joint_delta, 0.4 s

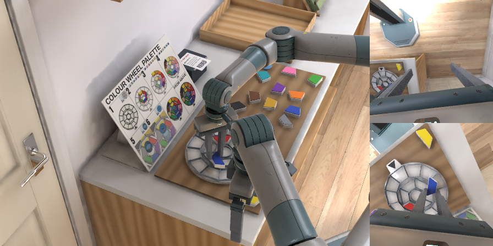R joints 82 6 -85 84 -99 92 -57, 613 68 85, 1 0 -100, 72 69 1, 28. L joints 117 78 -85 122 -67 113 -131, 404 446 333, 0 0 -100, 0 100 0, 128. Torso joints 658. Base. Camera 236 1160 1302, 29 -67 -68, -93 -38 -3

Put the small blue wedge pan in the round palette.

R466617525687490532999491 L500500500499499501499500
